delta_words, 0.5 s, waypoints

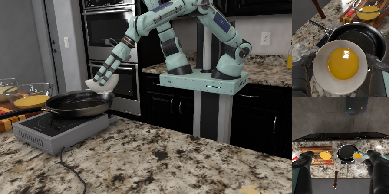R -197 -139 1394, -15 97 -17, 75 0 -66, 152, tips 0 -92 177, 15 90 178, -15 90 178. L -199 227 1023, -62 77 -17, -6 17 98, 142, tips 0 82 179, 15 -83 179, -15 -83 179. Camera 1371, -1 30 95, 100 4 0

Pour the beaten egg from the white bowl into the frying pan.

R left 6 up 2 away 4 tipnear 1 tipleft 1 L left 9 up 1 away 6 tipnear 2 tipright 2 close 15t500477505i500522504m500521504
